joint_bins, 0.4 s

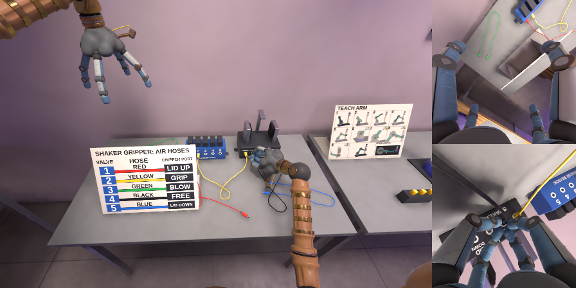R joints 49 6 -38 110 38 -64 -46, 763 -240 64, 78 38 -49, 36 37 86, 12, tips 0 -20 178, 18 4 177, 0 12 174, -12 -3 174. L joints 46 106 -78 76 -77 105 -57, 765 336 476, 0 0 -100, 0 -100 0, 195, tips 0 110 179, 110 0 179, 0 -110 179, -110 0 179. Torso joints 332. Base. Camera 119 -2 781, 72 -3 -70, -4 -100 0

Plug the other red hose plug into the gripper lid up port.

130 126 129 133 128 123 127 30 128 127 128 130 126 129 128 132 130 124 129 130 128 128 128 128 128 128 128 255 128 128 128 128 128 128 128 128 128 128 128 128 128 128 128 128
